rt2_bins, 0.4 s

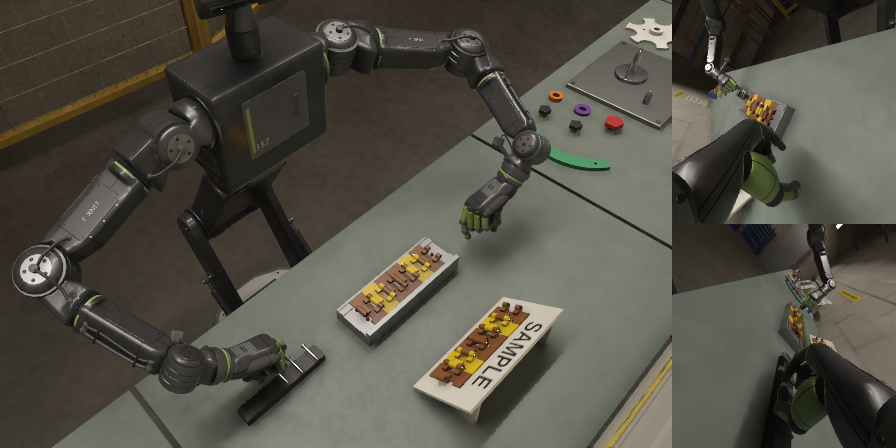R 391 -294 30, 27 24 -93, 1 97 25, 0, tips 18 37 106, 19 57 108, 7 44 65, -10 42 58, -21 41 53. L 468 269 50, 23 -11 -97, 43 90 0, 32, tips 15 -14 124, 15 -79 125, 7 -43 74, -10 -40 66, -21 -40 59. Base. Camera 872 -555 1066, -49 45 -75, 70 72 -3

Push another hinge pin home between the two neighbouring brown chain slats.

0 128 128 137 128 128 128 255 128 128 128 128 128 128 128 128 128 128 128 128 128 128 128 128 128 128 128 128 128 169 128 128 128 128 128 128 128 128 128 128 128 128 128 128 128 128 128 128
